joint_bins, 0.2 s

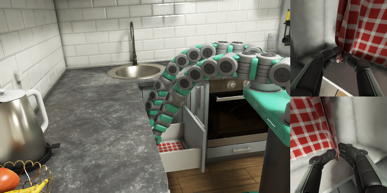R joints 6 28 2 16 36 5 -46, 793 -281 502, 36 9 -93, 93 2 36, 0, tips 0 -7 147, 12 6 147, -12 5 148. L joints -36 29 5 15 121 -7 -82, 744 -72 504, 44 12 -89, -85 -27 -46, 0, tips 0 9 146, 12 -4 148, -12 -5 147. Camera 598 1085 1324, 11 -93 -36, -99 -9 -6

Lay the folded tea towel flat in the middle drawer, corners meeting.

119 135 132 120 112 130 144 0 128 128 128 128 128 128 128 128 128 143 134 119 121 146 127 110 1 128 128 128 128 128 128 128 128 128
